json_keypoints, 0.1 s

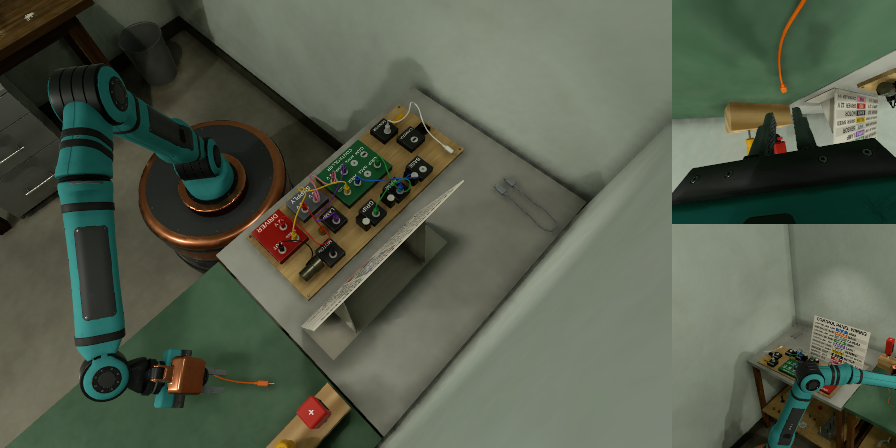R 816 -203 72, 44 65 -62, -83 56 0, 24. Camera 1059 23 1019, -39 18 -90, 55 84 -7
{"arm": {"points": [763.6, -281.8, 146.5, 834.5, -215.7, 72.3, 797.7, -191.1, 72.2]}}

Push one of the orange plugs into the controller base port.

{"arm": {"points": [764.0, -279.8, 145.0, 835.0, -213.8, 71.0, 798.3, -189.2, 70.9]}}
